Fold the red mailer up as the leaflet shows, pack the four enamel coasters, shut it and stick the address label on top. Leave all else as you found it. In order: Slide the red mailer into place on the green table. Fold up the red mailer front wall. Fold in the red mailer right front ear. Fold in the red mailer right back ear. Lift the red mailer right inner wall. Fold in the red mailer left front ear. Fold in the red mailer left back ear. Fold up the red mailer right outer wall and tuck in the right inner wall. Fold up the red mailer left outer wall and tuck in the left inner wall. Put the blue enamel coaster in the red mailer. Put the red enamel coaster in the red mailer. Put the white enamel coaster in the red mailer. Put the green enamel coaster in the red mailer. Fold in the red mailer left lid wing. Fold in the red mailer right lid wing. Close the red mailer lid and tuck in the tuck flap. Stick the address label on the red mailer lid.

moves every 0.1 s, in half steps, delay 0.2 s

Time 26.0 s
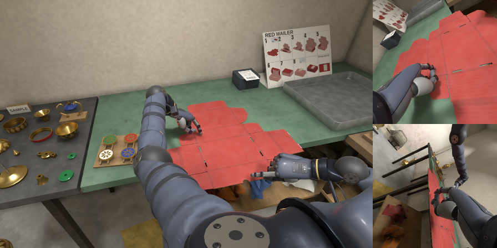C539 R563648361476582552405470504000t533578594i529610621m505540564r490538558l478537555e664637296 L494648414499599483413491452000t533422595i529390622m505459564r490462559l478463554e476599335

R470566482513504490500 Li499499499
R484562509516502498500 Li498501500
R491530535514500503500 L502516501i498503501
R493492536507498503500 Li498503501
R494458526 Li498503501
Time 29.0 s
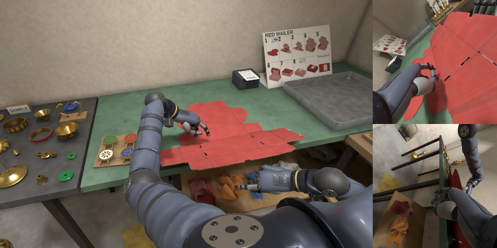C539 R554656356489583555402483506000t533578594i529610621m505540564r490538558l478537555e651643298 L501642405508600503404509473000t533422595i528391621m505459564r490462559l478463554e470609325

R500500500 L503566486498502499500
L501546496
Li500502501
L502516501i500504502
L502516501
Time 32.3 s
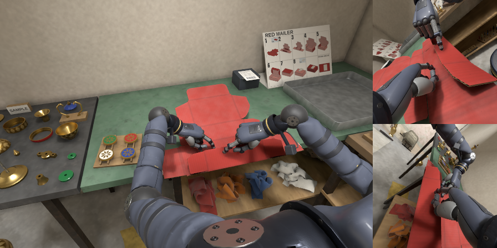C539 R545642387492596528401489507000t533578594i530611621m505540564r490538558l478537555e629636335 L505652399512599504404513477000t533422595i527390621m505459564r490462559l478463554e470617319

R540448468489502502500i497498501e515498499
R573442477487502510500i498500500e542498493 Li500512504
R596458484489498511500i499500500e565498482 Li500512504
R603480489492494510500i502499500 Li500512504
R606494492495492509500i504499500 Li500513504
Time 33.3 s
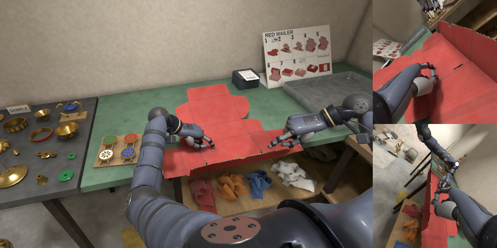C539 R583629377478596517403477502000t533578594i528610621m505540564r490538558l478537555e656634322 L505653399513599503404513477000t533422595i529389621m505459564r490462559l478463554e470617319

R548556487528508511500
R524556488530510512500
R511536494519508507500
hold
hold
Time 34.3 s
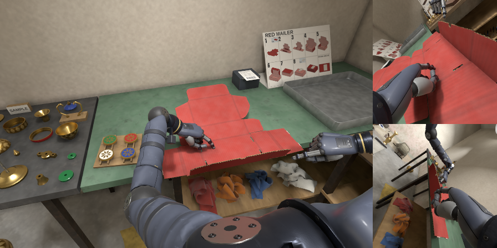C539 R600641373468586539406465500000t533578594i528609622m505540564r490538558l478537555e662638290 L505652399513599503404513477000t533422595i529390621m505459564r490462559l478463554e470617319

R495554530
R503522537498502499500
R502496546490502498500 Li499514504
R494490554480502496500
R484488558472502494500e489492594
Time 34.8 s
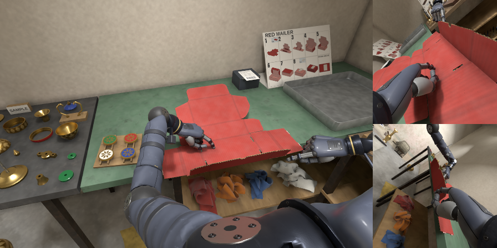C539 R600650379468586539406465501000t533578594i528610622m505540564r490538558l478537555e660639292 L505652399513599503404513477000t533422595i529390621m505459564r490462559l478463554e470617319

R473488554469500492500e478488601
R465490546467500491500 Li500514505
R457492539467500491500
R450494530474498494500i500502499
R445498519486496497500
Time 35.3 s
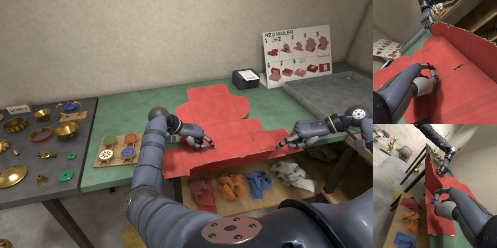C539 R594646393474596512404473510000t533578594i529609622m505540564r490538558l478537555e656636317 L505652399513599503404513477000t533422595i529390621m505459564r490462559l478463554e470617319

R443500510496488499500 Li499513504
R442502505500480500500
R447506499500474500500i500502499
R452508490500470500500 Li499512503
R459512480500470500500
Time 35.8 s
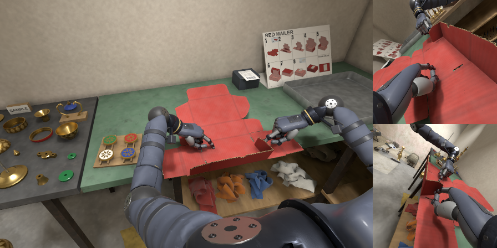C539 R579646396476597500403476501000t533578594i529609621m505540564r490538558l478537555e647633332 L505652399513599503404513477000t533422595i529390622m505459564r490462559l478463554e470617319

R466516472500470500500
R481496493500478500500i500501500 Li499513504
R498460538501494498500
R511430556500510494500
R516416541501524487500
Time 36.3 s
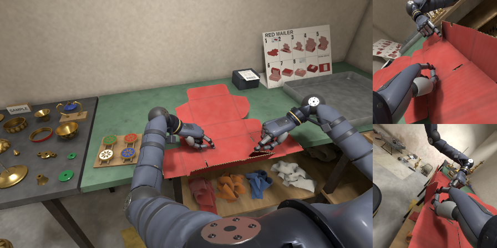C539 R570646392477597495406476477000t533578594i528611621m505540564r490538558l478537555e640631338 L505652399513599503404513477000t533422595i529390621m505459564r490462559l478463554e470617319

R527426536499532491500i500499500 Li499514504
R540454552498532499500
R549488573495530509500
R552514587492528516500
R554528592493526519500
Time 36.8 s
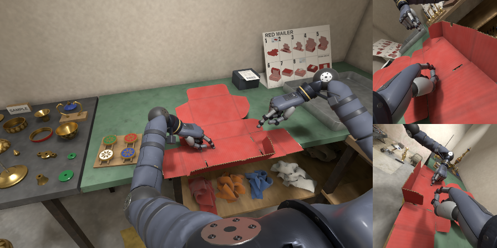C539 R578628406480598499402481501000t533578594i528610621m505540564r490538558l478537555e642623348 L505652399513599503404513477000t533422595i529390621m505459564r490462559l478463554e470617319

R556530593495526519500 Li499514504
R549544583495524518500
R535566569494520515500
R520586548496512509500
R508598529
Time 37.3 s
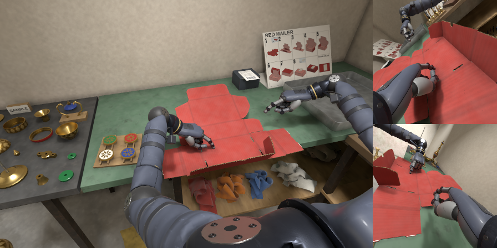C539 R593637429463593499410465526000t533578594i528610621m505540564r490538558l478537555e642619351 L505652399513599503404513477000t533422595i529390621m505459564r490462559l478463554e470617319

R491584512
R471546504
R465512497502502505500
R477492487505504515500
R483482476506504524500i501500500
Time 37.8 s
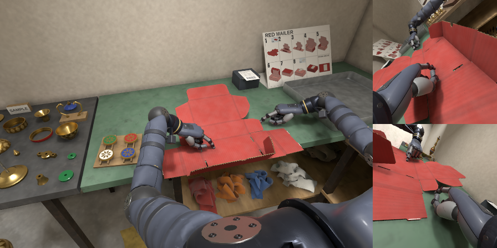C539 R591655434460592499412462529000t533578594i528609621m505540564r490538558l478537555e637618353 L505652399513599503404513477000t533422595i529390621m505459564r490462559l478463554e470617319

R478480468507502526500
R471476463i502501500 Li499514504
R470466462498498493500
R466464465502498479500
R462472470515498478500i502502500
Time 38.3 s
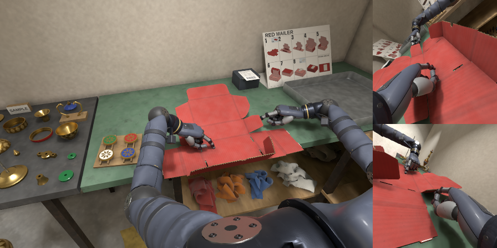C539 R584649426446584505420447529000t533578594i528609622m505540564r490538558l478537555e637628344 L505652399513599503404513477000t533422595i529390621m505459564r490462559l478463554e470617319

R456484474518498486500
R452496481i502503499
R449512489i501503499
R450524496i501503499
R452534503i500503499
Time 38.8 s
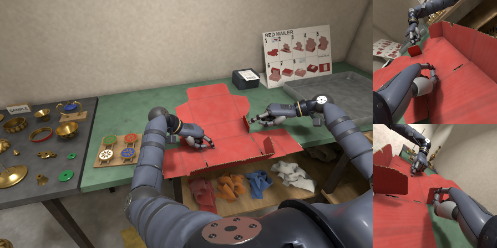C539 R573644419458590512414456524000t533578594i530610622m505540564r490538558l478537555e637632339 L505652399513599503404513477000t533422595i529390621m505459564r490462559l478463554e470617319

R458542509i500503499
R465516501i500502499e473506498
R475460482501500498500i500501499
R489422468502498490500i499499500
R509412465500496478500i499498500
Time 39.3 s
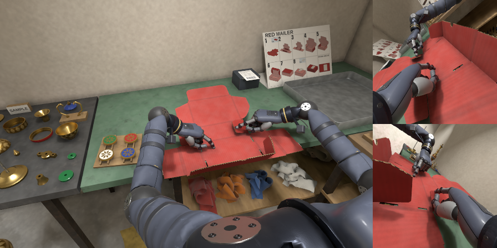C539 R562648418457590512414456524000t533578594i530614620m505540564r490538558l478537555e629634338 L505652399513599503404513477000t533422595i529390621m505459564r490462559l478463554e470617319

R522418470498494471500i499496501
R525428473500492468500
R521450480499492474500
R509478493499496487500
hold
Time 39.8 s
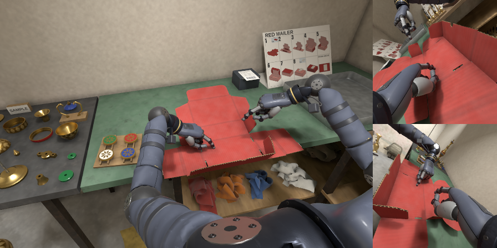C539 R565628410476596511405474520000t533578594i529610621m505540564r490538558l478537555e635628345 L505652399513599503404513477000t533422595i529390621m505459564r490462559l478463554e470617319

hold
hold
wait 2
R497504503
hold
hold
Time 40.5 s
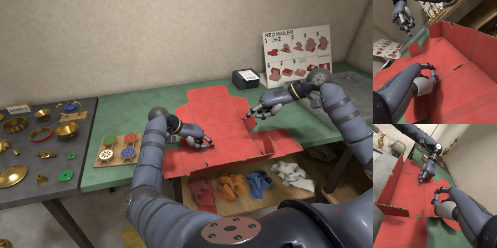C539 R567625408481598511404480519000t533578594i529610621m505540564r490538558l478537555e636625347 L505652399513599503404513477000t533422595i529390621m505459564r490462559l478463554e470617319

hold
R542500486509502504500
R585498469521504508500e570534437
R601496462524504509500e578534421 Li498515505
R596496462525504508500e574526415
R591506460526506506500e570524403
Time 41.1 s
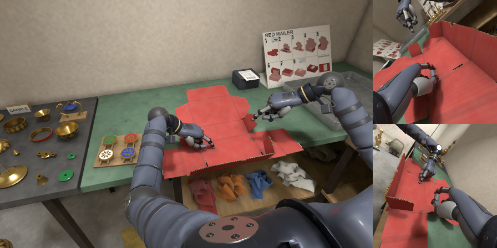C539 R576625405479596518405476518000t533578594i529610621m505540564r490538558l478537555e643629340 L505653399513599503404514477000t533422595i529390621m505459564r490462559l478463554e470617319

R588520457526506506500e561526386
R584534455526508504500e546526372 Li499513504
R578548455528510500500e526522362
R571560457529512498500
R565570459527514498500 Li499512503
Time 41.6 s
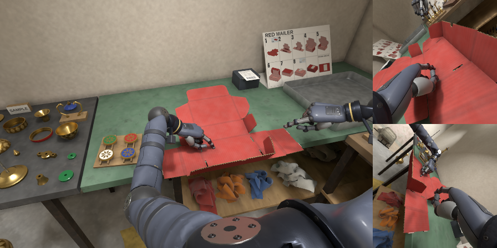C539 R601627393475587544408465516000t533578594i529610621m505540564r490538558l478537555e660636311 L505652399513599503404513477000t533422595i529390622m505459564r490462559l478463554e470617319

R551582468524514499500
R534594479523514502500e451510395
R517602494519512505500e439514425 Li499513504
R503600508516510504500e441514458
R495572530508506501500
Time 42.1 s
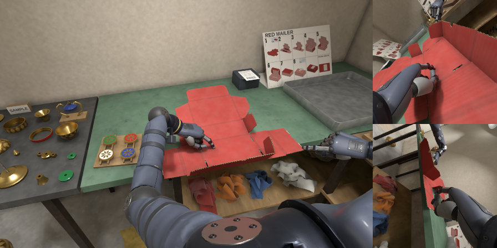C539 R617647383482573567410461519000t533578594i529610621m505540564r490538558l478537555e655640274 L505652399513599503404513477000t533422595i528390621m505459564r490462559l478463554e470617319

R490536548
R492502544500500500500
R497478531 Li500514504
R497450518499496502500
R493430512497490503500
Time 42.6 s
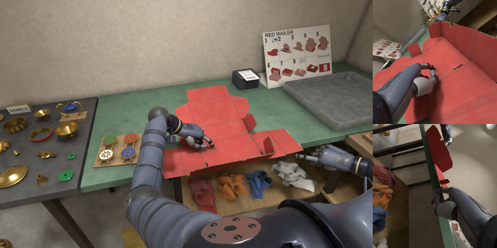C539 R616662391484567573412457520000t533578594i529610621m505540564r490538558l478537555e647643276 L505652399513599503404513477000t533422595i529390621m505459564r490462559l478463554e470617319

R486422509492486503500
R477424510490482505500
R463428513487480506500i499501500e527490573
R452434518483478504500e520488587 Li499514503
R445442521478480500500e517482599
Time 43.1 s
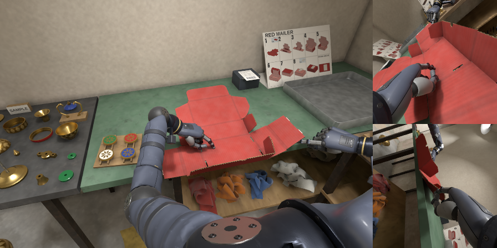C539 R613643394475569567411456512000t533578594i529609621m505540564r490538558l478537555e655641287 L505652399513599503404513477000t533422595i529390621m505459564r490462559l478463554e470617319

R439450524474484496500i500502500e511476605
R435458524471486491500e500472610
R434466521472488489500i500502499e487472606
R434474511476492489500i500500499 Li499514504
R446484501486496492500
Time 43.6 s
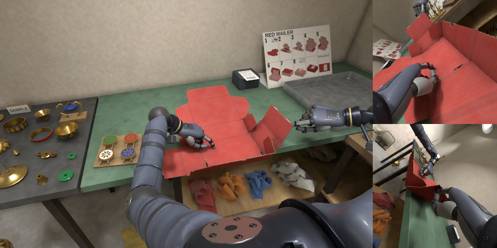C539 R599629398466581548410458506000t533578594i529609622m505540564r490538558l478537555e659636314 L505652399513599503404513477000t533422595i529390621m505459564r490462559l478463554e470617319

R507506494500502500500i500502499
R571526489515508506500i500503499 Li499514505
R600546470518512503500e543518384 Li498516505
R591550454517514496500i501502499e533516376
R539518444508508490500
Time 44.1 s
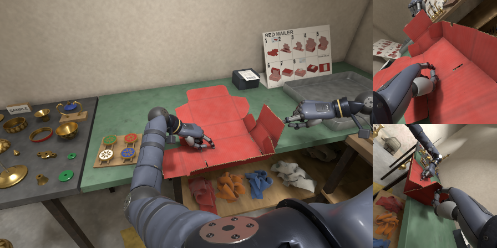C539 R595627398469586540407463508000t533578594i528610621m505540564r490538558l478537555e660634318 L505653399513599503404514477000t533422595i529389621m505459564r490462559l478463554e470617319

R482480448501500486500i500499500
R435462479495498485500 Li499514504
R408460509491500486500i500499501e469494602
R397468522488500487500e444494618
R393480523488498487500e429492610
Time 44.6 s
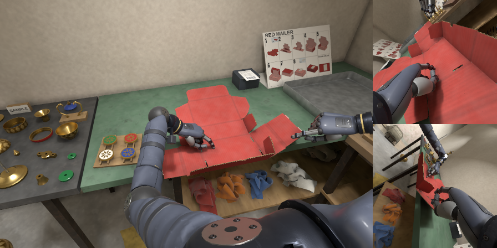C539 R600628386479586547405471511000t533578594i529610621m505540564r490538558l478537555e665634305 L505652399513599503404513477000t533422595i528391621m505459564r490462559l478463554e470617319

R391494522488494487500e419490597 Li499514504
R391502522488492487500e413488586
R394508523489492485500e408482578
R403514524486494482500e409476568 L496516499
R430522520482496476500 L496480499
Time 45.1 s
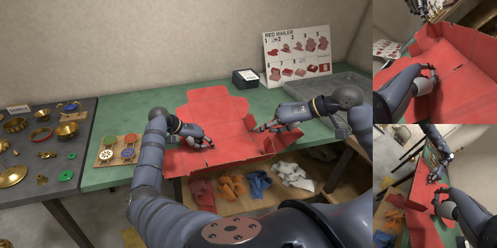C539 R571624391490593536402485510000t533578594i529610621m505540564r490538558l478537555e646632335 L505652399513599503404513477000t533422595i529390621m505459564r490462559l478463554e470617319

R459528516480498473500 L495438496499498508500
R480538512479502470500 L487414478505492504500i500505501
R491550507480502473500 L477414455511484500500i501492498
R494574504488500482500 L464432437517478496500i501490497
R495594502493500491500 L457450428519474495500i501489497
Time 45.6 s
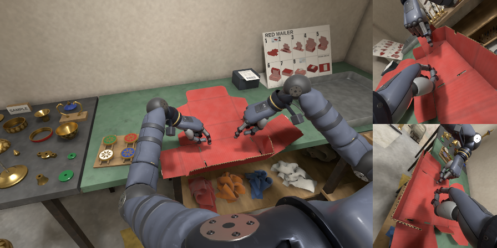C539 R556631396512597519401511508000t533578594i529610621m505540564r490538558l478537555e627624350 L503641398510599504404511474000t533422595i528404625m505459564r490462559l478463554e466615317

R499576502 L459464418520474493500
R502542501 L465474409522478493500i500496499
R505530498 L476490403522486493500
L485510402522492493500
Ri500498500 L488524403521496495500
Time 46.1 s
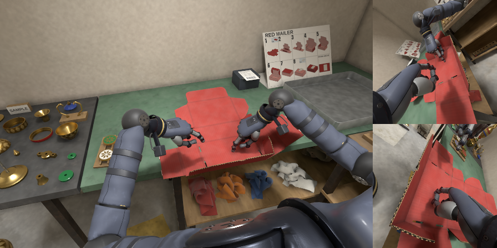C539 R555646396519597512402519507000t533578594i530610621m505540564r490538558l478537555e626626348 L494628380512597523412521458000t533422595i529391622m505459564r490462559l478463554e452620288

Ri500498500 L491534406520498497500
L493560429520502499500
Ri500498501 L495580457516504502500
Ri501497501 L494558483
hold
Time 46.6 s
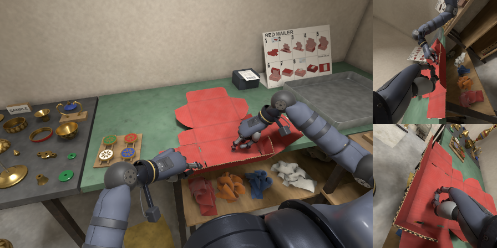C539 R555647396516598512401515507000t533578594i528611620m505540564r490538558l478537555e627627347 L490634352514588546415534460000t533422595i529390622m505459564r490462559l478463554e454624249

Ri501497502
hold
L499502504500500500500
hold
L497522507
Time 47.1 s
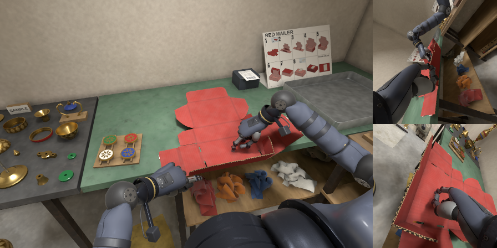C539 R555647396516598512401515507000t533578594i529610621m505540564r490538558l478537555e627627347 L490641349513586549414535462000t533422595i529390622m505459564r490462559l478463554e458625243

L493558517
L486558525498500499500
L477524532496498499500
L476498540491498496500
L481488548481498495500
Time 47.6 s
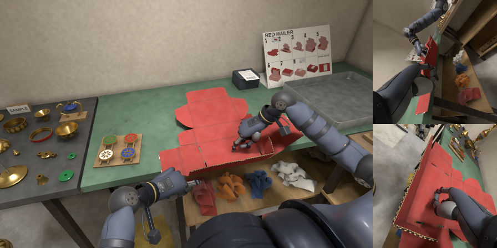C539 R555647396516598512401515507000t533578594i529610621m505540564r490538558l478537555e627627347 L489650352513586549415535462000t533422595i529390622m505459564r490462559l478463554e460628245

L489484556472498494500
L497482557469500492500
L508486557466500493500
Ri501497501 L519490555468500494500
L530492550474502494500i499498499
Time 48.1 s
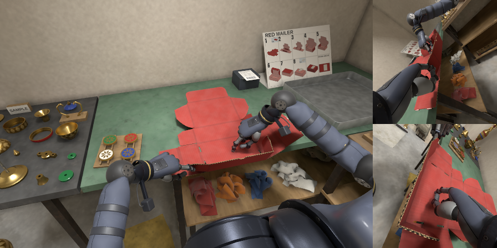C539 R555647396516598512401515507000t533578594i529610621m505540564r490538558l478537555e627627347 L485647364517593531417531454000t533422595i529391622m505459564r490462559l478463554e453626264

L539494543486504497500
L544498536494510500500
L547504529498520499500
L548508521501526498500i500497499
L548512510500530500500
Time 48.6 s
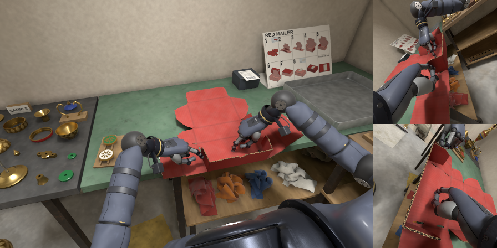C539 R555647396516598512401515507000t533578594i529610621m505540564r490538558l478537555e627627347 L495644375521597511415524453000t533422595i528391622m505459564r490462559l478463554e455624286

L545516500500532500500i501497498
L540520492500532500500
L518502505500522500500i501499499
L483466538499506502500
L463436550498490506500
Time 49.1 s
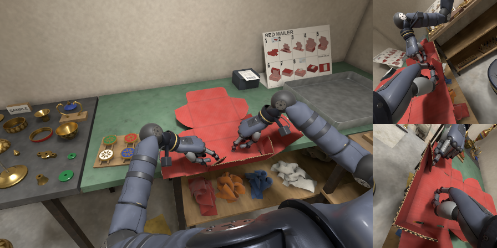C539 R555647396516598512401515507000t533578594i529610621m505540564r490538558l478537555e627627347 L508647375524597505405524479000t533422595i528389620m505459564r490462559l478463554e460625297

L466418532496476511500i500501501
Ri500497502 L462426522498468510500
L445454532501466503500
Ri500496502 L424488546504470495500
L414518557506474490500i500501500
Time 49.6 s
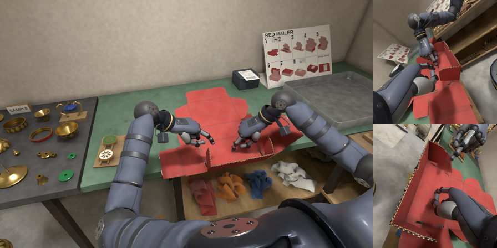C539 R555647396516598512401515507000t533578594i529610621m505540564r490538558l478537555e627627347 L500631384517598506407518467000t533422595i529389621m505459564r490462559l478463554e457617305

L410532561507476488500
L412532560508476486500
L421540555509478488500
L434562547507482492500
Ri501496501 L456584536505488493500
